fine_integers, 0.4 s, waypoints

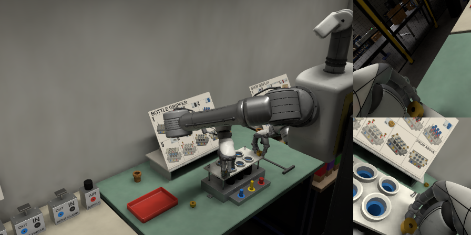R 397 -137 148, 0 1 -100, 99 -15 0, 21, tips 15 32 134, 26 70 135, 6 68 135, -11 47 60. L 400 124 150, -1 0 -100, 86 -51 -1, 22, tips 15 -30 134, 27 -68 135, 7 -68 135, -11 -46 60. Base. Camera -432 1122 1016, 69 -59 -42, -66 -75 -1
39697,-13697,14837,-23776,-20413,-54,2133,1543,3154,13415,2594,7006,13506,593,6808,13530,-1080,4683,6042,39995,12439,14965,-27283,-15484,132,2181,1523,-3006,13368,2654,-6774,13542,734,-6840,13532,-1110,-4626,6010,0,0,0

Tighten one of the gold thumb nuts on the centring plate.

39678,-13426,14869,-23394,-20857,-26,2283,1539,3042,13432,2591,7115,13512,592,6923,13532,-1079,4690,6044,40004,12360,15067,-27105,-15901,116,2333,1520,-2891,13370,2657,-6871,13540,715,-6941,13532,-1106,-4545,6079,-14,11,3
